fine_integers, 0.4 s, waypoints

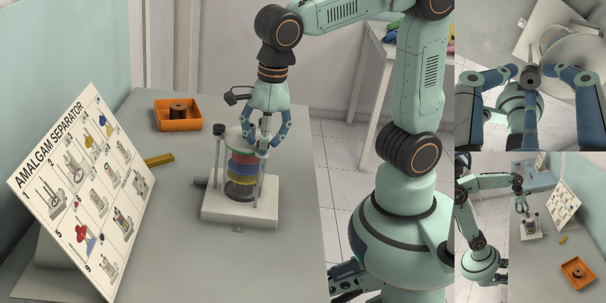R 348 117 211, 0 0 -100, -14 -99 0, 39, tips 0 -27 147, 24 14 146, -23 14 146. Base. Camera 487 968 685, -6 -86 -51, -100 3 7
34774,11688,21058,-31334,2136,-44,3851,0,-2731,14650,2397,1374,14635,-2307,1368,14619,0,0,0

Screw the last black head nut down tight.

34708,11647,21058,-29206,-11546,-42,3901,0,-2707,14659,2474,1375,14602,-2352,1351,14620,13,-13,0
